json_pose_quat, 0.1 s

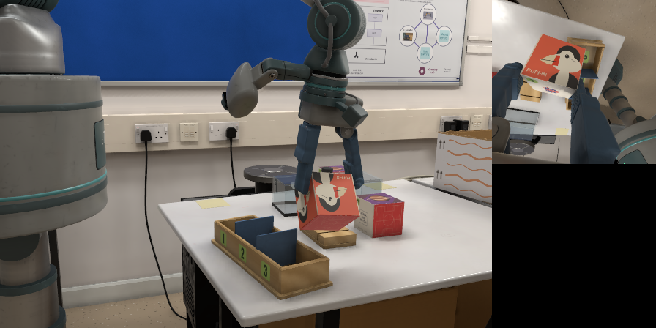R 480 -306 151, -10 14 -99, -99 3 11, 77. Camera 184 -911 318, 30 93 -20, 95 -31 0
{"arm": {"position": [0.480, -0.306, 0.151], "rotation": [0.011, -0.692, 0.717, 0.085], "gripper": 0.077}}

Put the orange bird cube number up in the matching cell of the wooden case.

{"arm": {"position": [0.463, -0.316, 0.159], "rotation": [0.076, -0.704, 0.691, 0.146], "gripper": 0.050}}
